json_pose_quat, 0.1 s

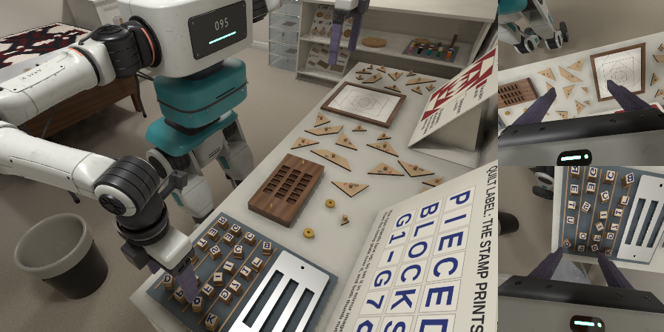R 405 -451 873, 0 0 -100, 100 8 0, 88. L 339 340 1037, 0 0 -100, 0 100 0, 128. Base. Camera 691 -540 1387, -49 56 -67, 77 63 -4
{"right": {"position": [0.405, -0.451, 0.873], "rotation": [0.001, -0.679, -0.734, 0.000], "gripper": 0.088}, "left": {"position": [0.339, 0.340, 1.037], "rotation": [0.000, -0.001, 1.000, 0.000], "gripper": 0.128}, "base": [0.000, 0.000, 0.000]}

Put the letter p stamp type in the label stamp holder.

{"right": {"position": [0.405, -0.451, 0.854], "gripper": 0.048}}
